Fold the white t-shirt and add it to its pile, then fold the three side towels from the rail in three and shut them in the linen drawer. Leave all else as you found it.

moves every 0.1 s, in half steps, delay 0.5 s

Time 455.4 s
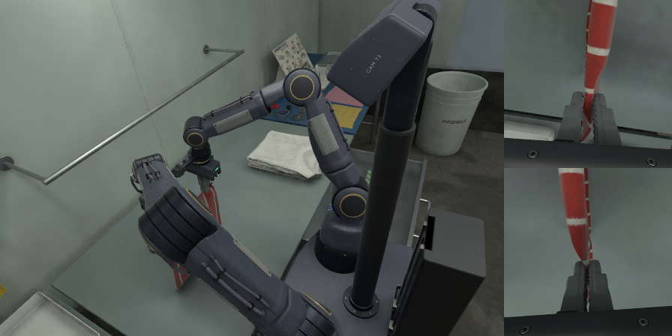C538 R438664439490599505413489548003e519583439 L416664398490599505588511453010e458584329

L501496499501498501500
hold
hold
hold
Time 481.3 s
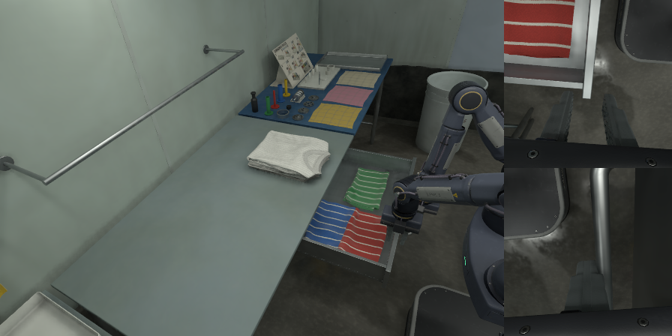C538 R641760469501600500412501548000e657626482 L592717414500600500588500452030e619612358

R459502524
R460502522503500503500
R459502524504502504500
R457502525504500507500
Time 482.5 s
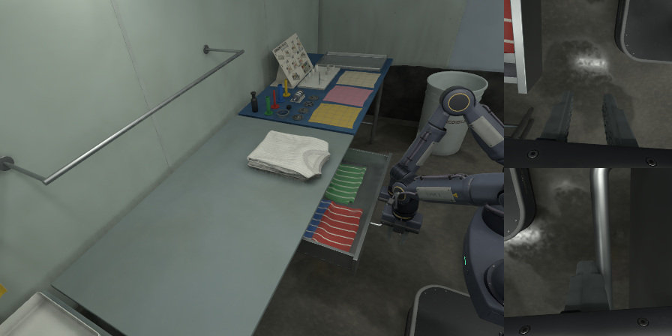C538 R615760483493600504413492548000e656633491 L592717414500600500588500452030e619612358

R460500525506500509500
R460500525506500509500
R457500525506500509500
R457500525506500509500
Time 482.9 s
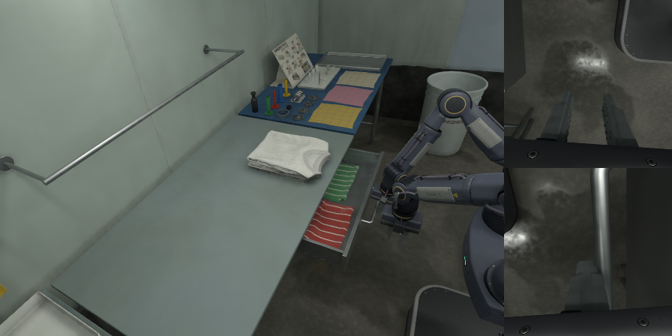C538 R606761488487599506413485547000e654636492 L592717414500600500588500452030e619612358

R459500524504500510500
R462500521506500511500
R462500521506500511500
R463500519507500510500
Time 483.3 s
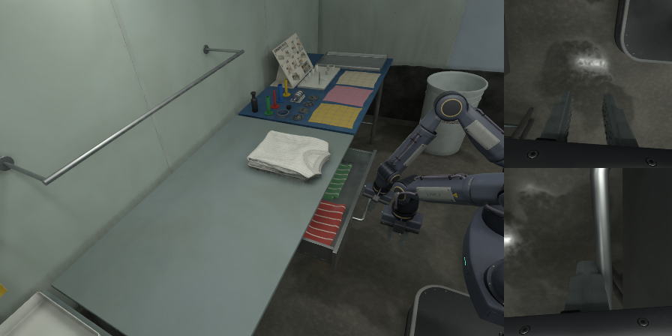C538 R599761492482598509414480547000e652638491 L592717414500600500588500452030e619612358

R463500519506502509500
R464498518506500509500
R466498517503500509500
R470500515503500509500
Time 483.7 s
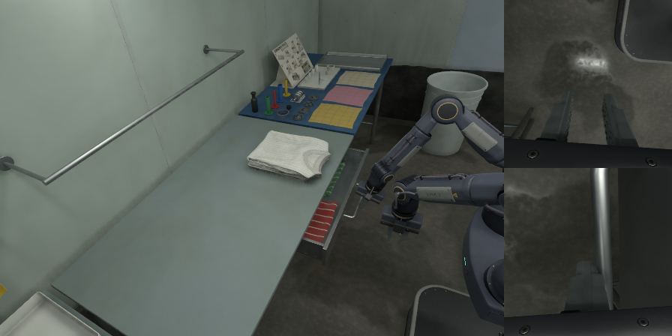C538 R590761497476596512415473546000e649641491 L592717414500600500588500452030e619612358

R473500512
R477500511503500503500
R479500510503500503500
R483500508
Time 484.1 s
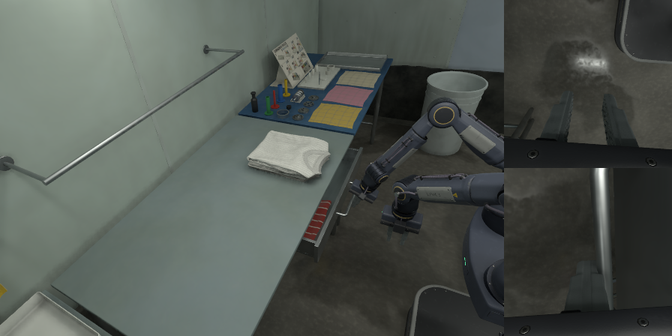C538 R582761502469594517418465545000e646643489 L592717414500600499588500452030e619612358

R489498506500500503500
R493498504
hold
hold
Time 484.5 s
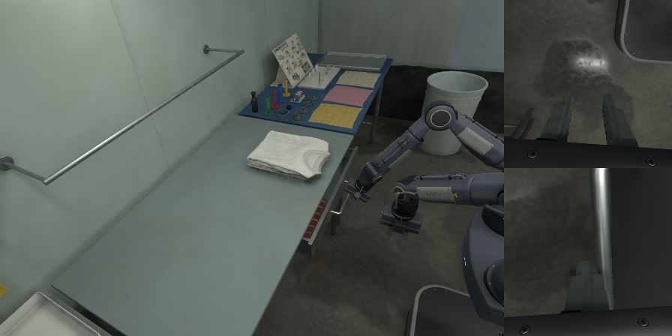C538 R577761504466592518419462545000e645646490 L592717414500600500588500452030e619612358

hold
R500498500
R497498503
R493498504
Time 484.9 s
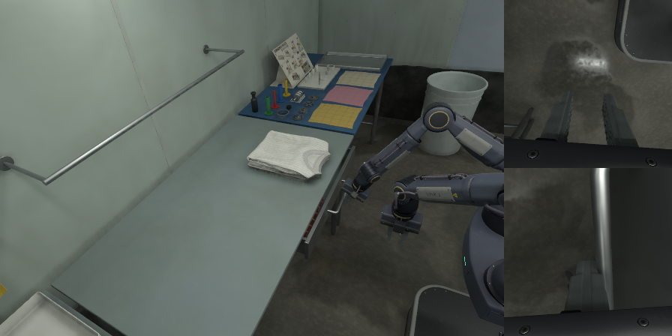C538 R574762506465592519420460544000e644647491 L592717414500600499588500452030e619612358

R491498506
R493498507
R491498508
R490498510
R490498510
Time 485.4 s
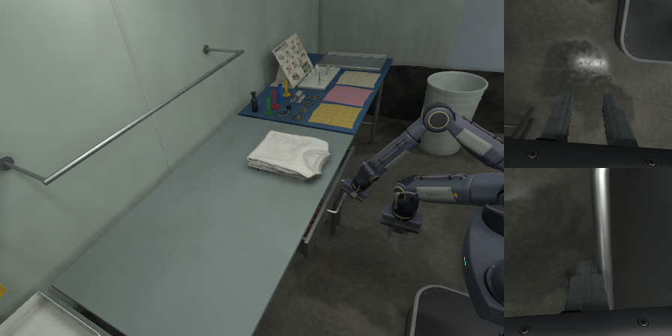C538 R573762506465592519420460544000e644647491 L592717414500600500588500452030e619612358

R491496508
R491496508501500501500
R491496508
R490496510
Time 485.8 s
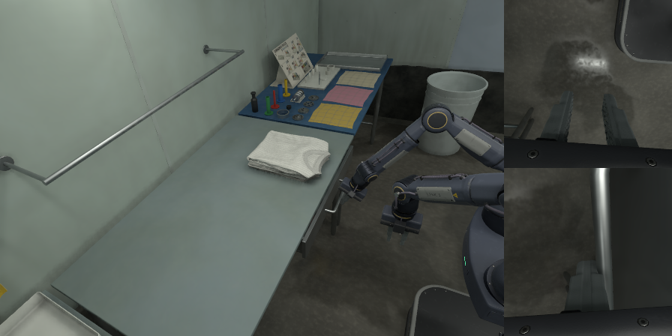C538 R571762507465592519420460544000e644649492 L592717414500600500588500452030e619612358

R490496510
R490496510501502501500
R493496510
R493496510
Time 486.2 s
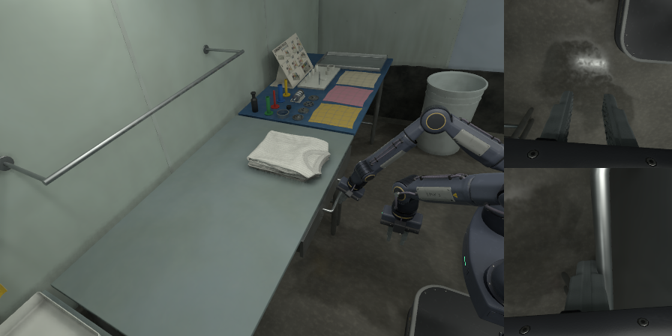C538 R569762509464591519420460544000e644651493 L592717414500600500588500452030e619612358

R491496511
R501498501
hold
R501498501500500500500
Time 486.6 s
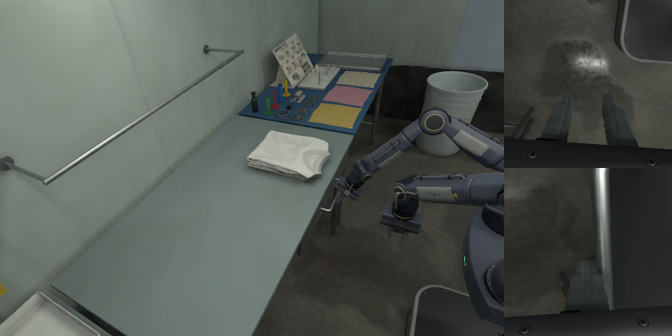C538 R567762510464591520420459544000e643652494 L592717414500600500588500452030e619611358

hold
hold
hold
R507496501
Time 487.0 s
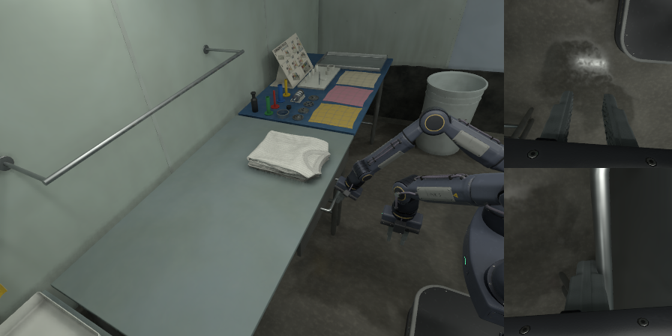C538 R567762510464591520420459544000e643653494 L592717414500600500588500452030e619612358

R511496500
R518496493499502499500
R524498488
R530496485499500496500
R531496483499500496500
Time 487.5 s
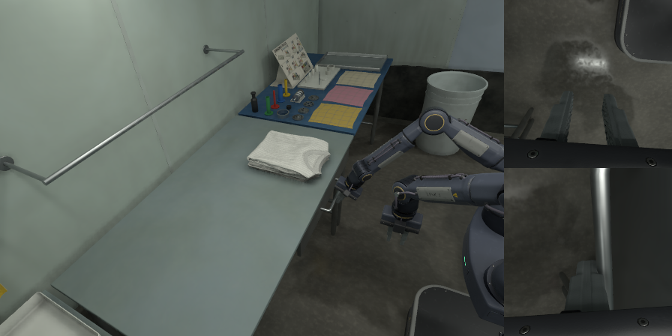C538 R567762510464591519420459544000e643652494 L592717414500600500588500452030e619612358

R521496487
hold
hold
hold
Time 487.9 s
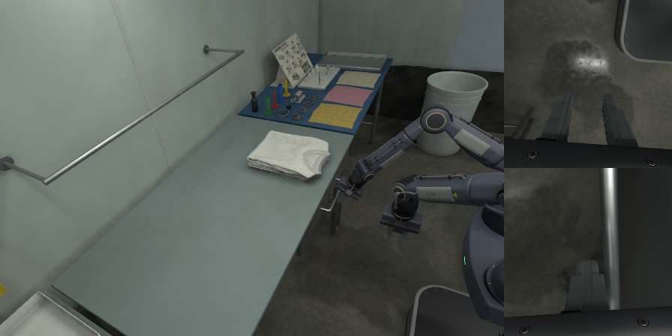C538 R570761509465592519420460545000e644650493 L592717415500600499588500452030e619611358

R517486489499500496540 L501498499500500500540
R536474479496500493540 L501498499500500500540
R545458475494500491540 L501498499500500500540
R550452476493500490540 L503500500500500500540
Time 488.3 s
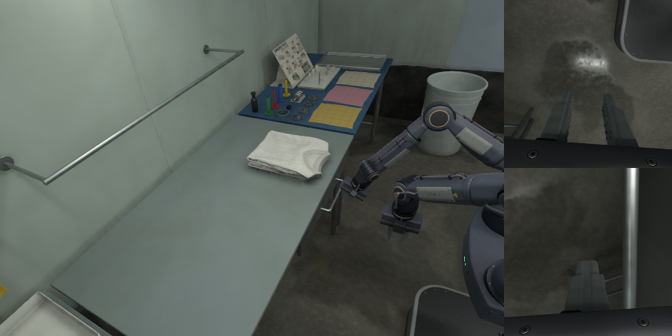C538 R574761507467592519419462545000e645647492 L592717414500600499588500452030e619611358

R548446475493500487540 L503500500500500500540
R548446475493500487540 L503498500500500500533
R551444472493500487540 L501498499
R554442469493500487534
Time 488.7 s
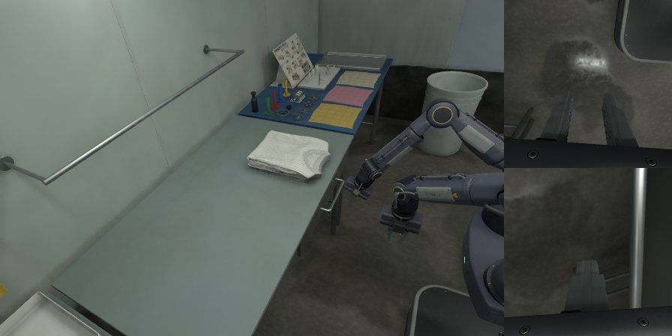C538 R578757504470594517418465545000e647644492 L592717414500600499588499452030e619611358

R553442468493500487500
R553442468494500489500
R555440468494500489500
R554442469493500490500
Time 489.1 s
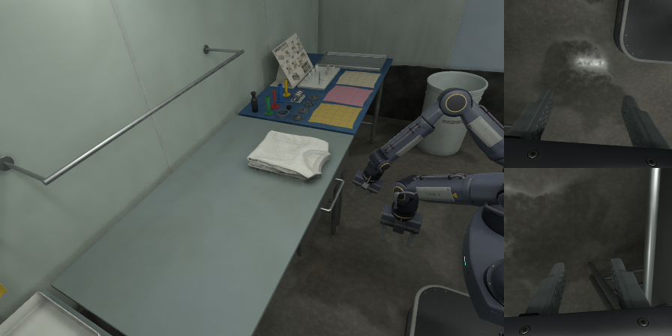C538 R587748500476596513416473547046e656635493 L592717415500600499588499452070e619612358

R553444471493500490500
R554448472494500489500
R554454469494500489500
R554460467494500489500
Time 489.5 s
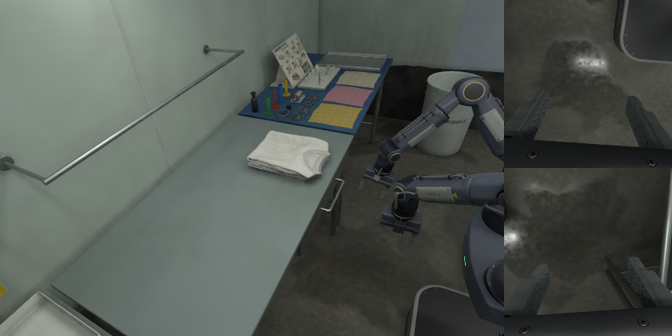C538 R599735493485599509414483548080e666626492 L592717414501600499588499452080e619612358

R550470468494500491500
R543478472496500493500
R531486481497500494500
R521490487497500494500
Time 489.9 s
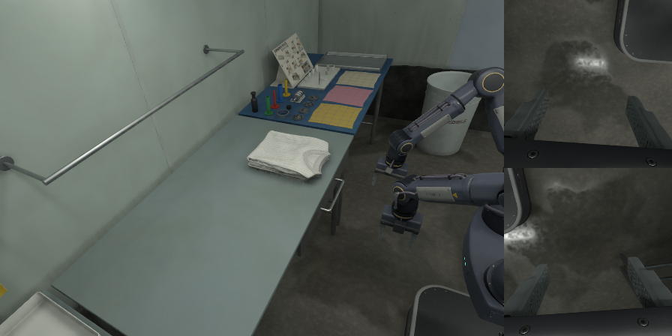C538 R610724487492600505413491548080e676619490 L592717414501600499588499452080e619612358

R511494492
hold
hold
hold
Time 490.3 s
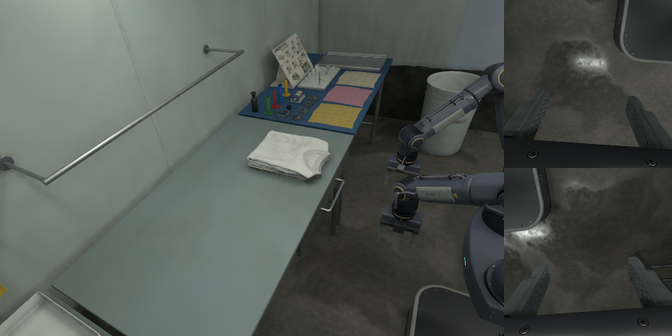C538 R619718482498600502413497549080e684615488 L592717414500600499588499452080e619612358

hold
hold
hold
hold
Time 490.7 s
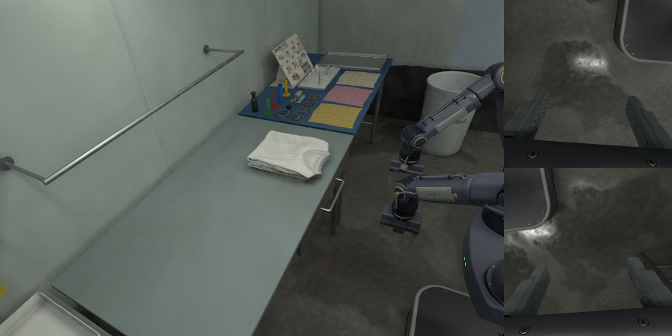C538 R621717480500600500413500549080e685614488 L592717414500600499588499452080e619612358

hold
hold
hold
hold
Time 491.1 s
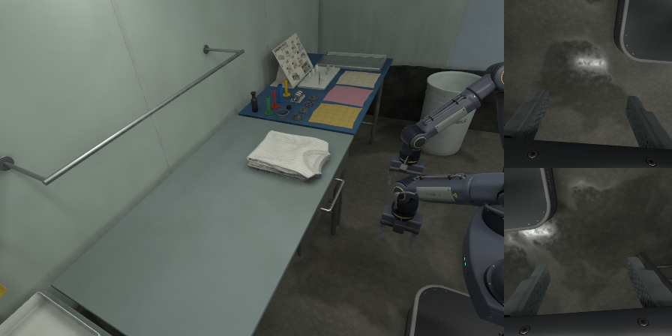C538 R621717480500600500413500549080e685614488 L592717414500600499588499452080e619612358

hold
hold
hold
hold
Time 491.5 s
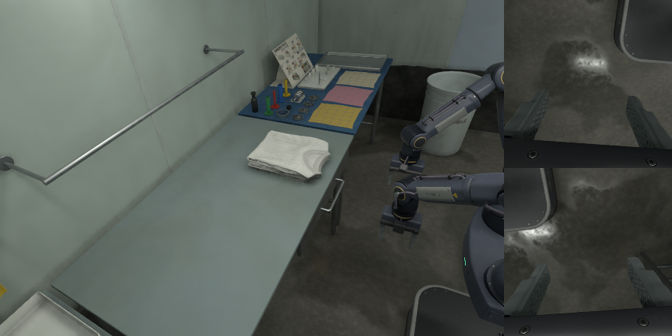C538 R621717480500600500413500549080e685614488 L592717414500600499588499452080e619612358

done
